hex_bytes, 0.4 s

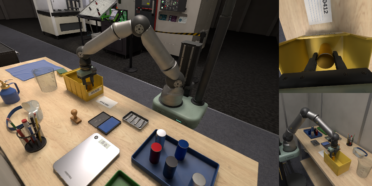R -310 510 839, 0 100 0, -59 0 -80, 42. Camera 578, 3 55 84, 100 -5 0

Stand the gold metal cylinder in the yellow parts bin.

8027FF80D8008008006EB
